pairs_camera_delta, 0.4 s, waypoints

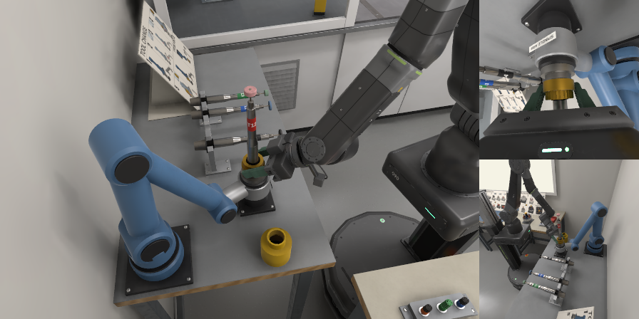R 32 11 795, -73 19 65, -36 71 -61, 58. Camera 758, -6 -66 -75

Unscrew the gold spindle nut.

position x=-2 y=+0 z=+0 rotation rx=-1.4 ry=-14.8 rz=-16.8 grip=-10
